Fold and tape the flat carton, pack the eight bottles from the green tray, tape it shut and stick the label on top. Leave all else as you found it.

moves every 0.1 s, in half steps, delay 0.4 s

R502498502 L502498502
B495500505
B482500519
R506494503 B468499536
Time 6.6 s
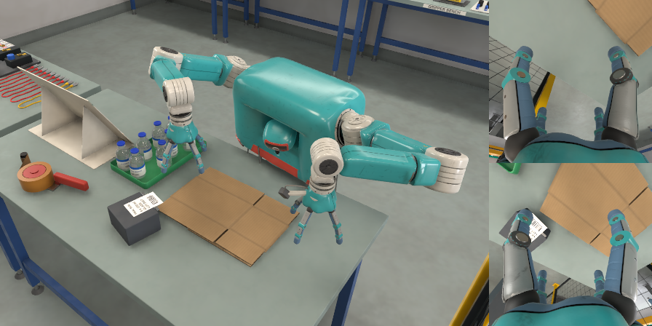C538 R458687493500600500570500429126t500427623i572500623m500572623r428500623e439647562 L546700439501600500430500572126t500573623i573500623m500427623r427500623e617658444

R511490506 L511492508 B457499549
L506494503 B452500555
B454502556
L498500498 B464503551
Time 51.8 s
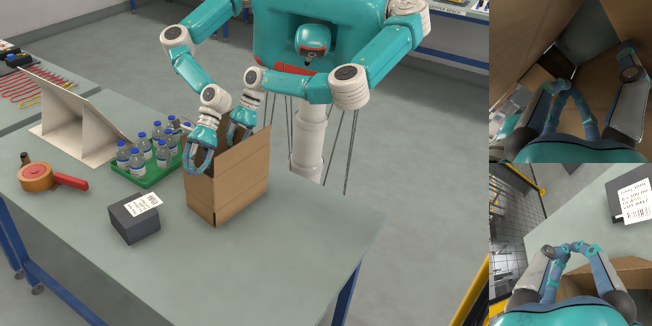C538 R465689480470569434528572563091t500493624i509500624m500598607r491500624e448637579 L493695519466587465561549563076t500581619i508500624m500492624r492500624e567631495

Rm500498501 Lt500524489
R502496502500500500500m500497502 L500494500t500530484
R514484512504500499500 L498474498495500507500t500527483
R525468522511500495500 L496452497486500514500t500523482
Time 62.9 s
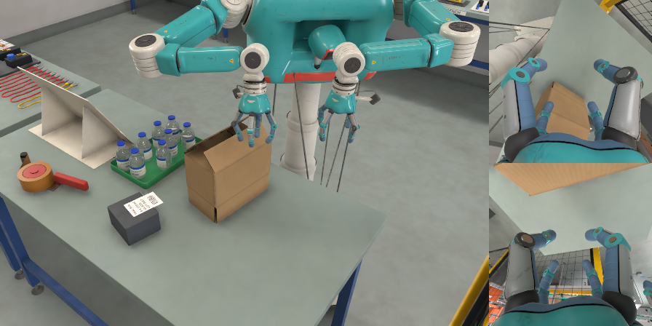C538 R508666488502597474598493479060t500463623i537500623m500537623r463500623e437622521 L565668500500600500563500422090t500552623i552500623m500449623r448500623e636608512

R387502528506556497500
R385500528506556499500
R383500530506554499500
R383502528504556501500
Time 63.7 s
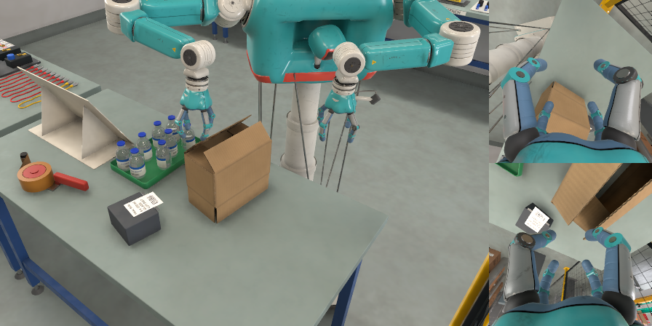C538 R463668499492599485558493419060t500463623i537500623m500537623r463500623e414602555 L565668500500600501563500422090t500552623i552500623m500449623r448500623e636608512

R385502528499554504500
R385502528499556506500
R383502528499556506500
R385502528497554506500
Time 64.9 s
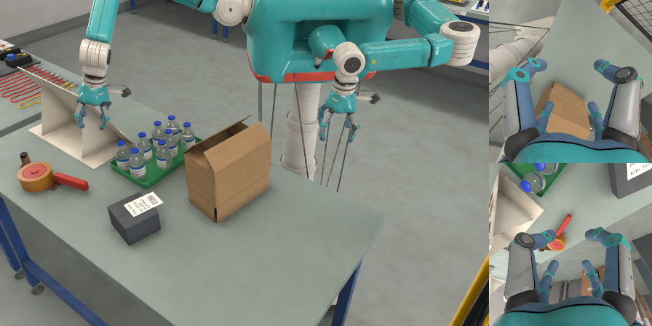C538 R387671517475597505441489420060t500463623i537500623m500537623r463500623e417578572 L565668500500600500563500422090t500552623i552500623m500449623r448500623e636608512

R450500513497522508500
hold
R502496502500500502500
hold
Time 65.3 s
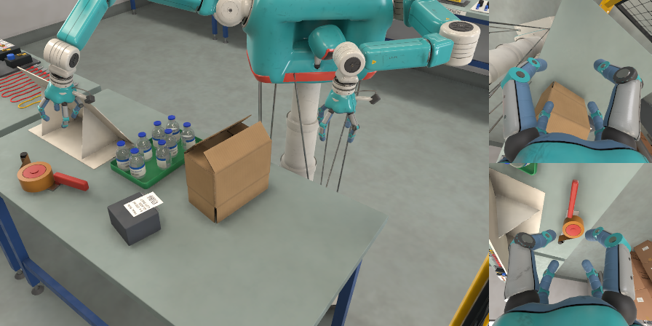C538 R361672524471595512415479452060t500463623i537500623m500537623r463500623e414586570 L565668500500600500563500422090t500552623i552500623m500449623r448500623e636608512

hold
hold
hold
R500500500 L500502502
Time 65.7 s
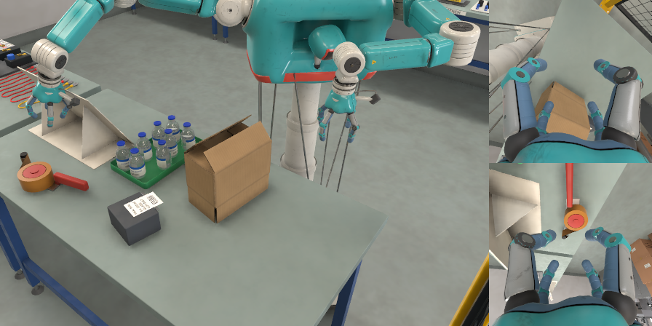C538 R355672525469594513411476461060t500463623i537500623m500537623r463500623e413590569 L566668500500600500563500422090t500552623i552500623m500449623r448500623e636608512

R500512500e500516498 L500514502e500530500
R500528500e500530500 L500528502e502552500
R500538500e500542500 L500538502e502560502
R500546502e498546500 L500544500e500562502
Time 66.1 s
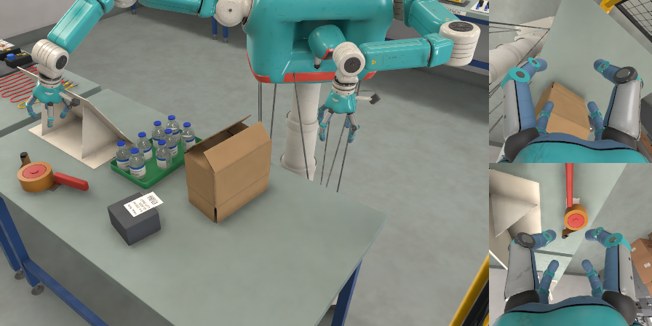C538 R355672525468594513411476461060t500463623i537500623m500537623r463500623e413590569 L565668500500600500563500422090t500552623i552500623m500449623r448500623e636608512

R502544502e498544500 L500542502e500556502
R499538504e500540500 L500538502e500548500
R500538502e500542500 L500540502e500550500
R500540500e500544500 L500540500e500552500
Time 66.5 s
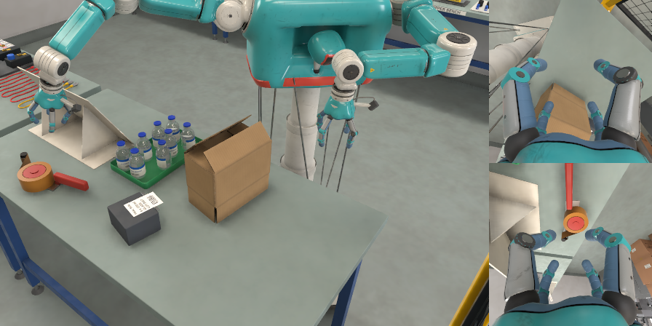C538 R354678525468594514411476461060t500463623i537500623m500537623r463500623e413596568 L565674500500600501563500422090t500552623i552500623m500449623r448500623e636617512

R500540502e500544500 L500540500e500552500
R500540502e500544500 L500542502e500552500
R500542500e500546500 L499544504e500554500
R500542500e500546498 L502542502e500554500
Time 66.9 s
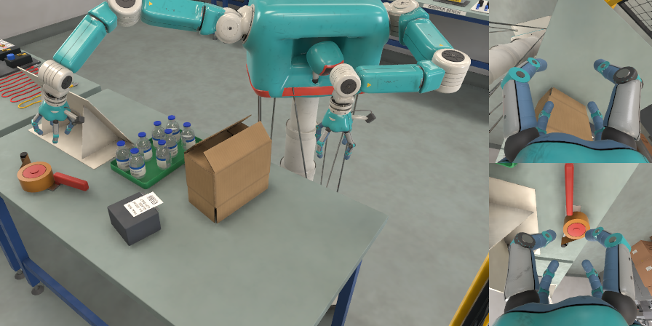C538 R355687525468594513411476461060t500463623i537500623m500537623r463500623e413605568 L565683500500600500563500422090t500552623i552500623m500449623r448500623e636629512

R500542500e500546498 L502540500e502552500
R500542500e500544500 L500540500e500552500
R500538502e500542500 L500538500e500550500
R500532502e500538500 L500534502e500548500
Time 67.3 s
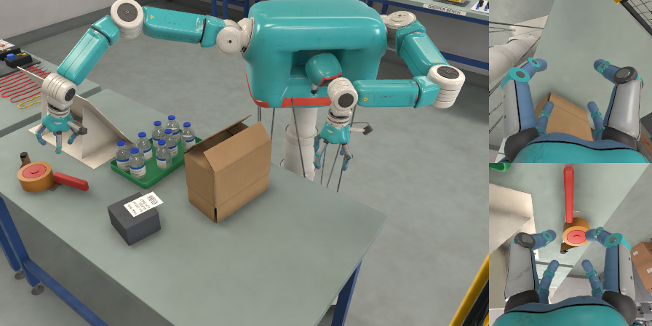C538 R354697525468594513411476461060t500463623i537500623m500537623r463500623e413615569 L565694500500600501563500422090t500552623i552500623m500449623r448500623e636640512

R502524502e502530500 L502526502e500544500
R502512500 L500510502e500528500
R500502500
L500498502
